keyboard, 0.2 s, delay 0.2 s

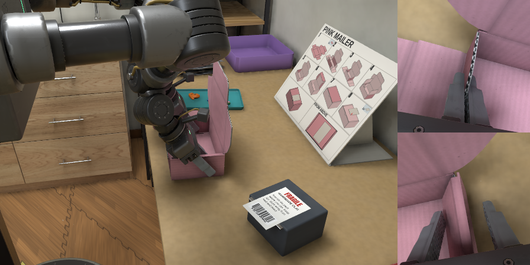R 23 548 741, 60 80 9, 15 0 -99, 48. L -13 558 944, 57 81 11, 19 0 -98, 2. Base. Camera 585, 0 52 85, 100 0 0

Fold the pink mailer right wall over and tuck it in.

R> x40 L> x2
